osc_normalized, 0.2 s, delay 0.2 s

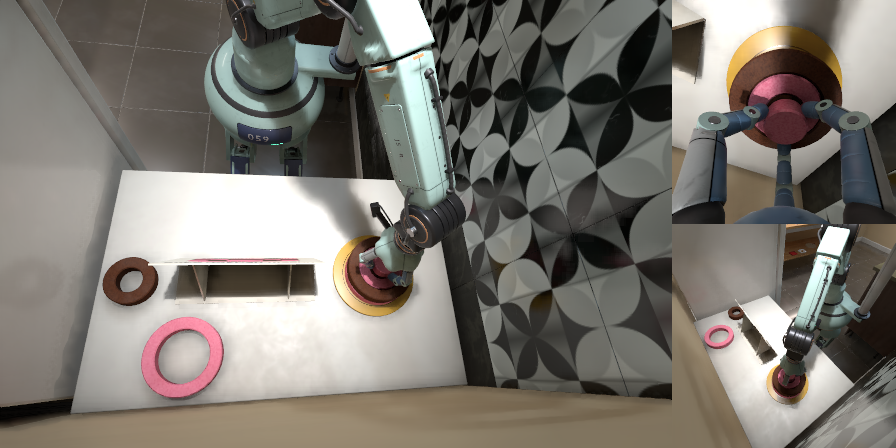R 457 269 91, 0 0 -100, 0 100 0, 44, tips 0 -28 146, 27 15 146, -26 15 146. Base. Camera 663 33 792, -39 17 -91, 5 98 17

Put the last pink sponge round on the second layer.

[0.001, 0.001, -0.005, 0.000, 0.000, 0.000, 0.59, 0.000, 0.000, 0.000, 0.000, 0.000, 0.000, 0.000, 0.000, 0.000, 0.000, 0.000, 0.000]
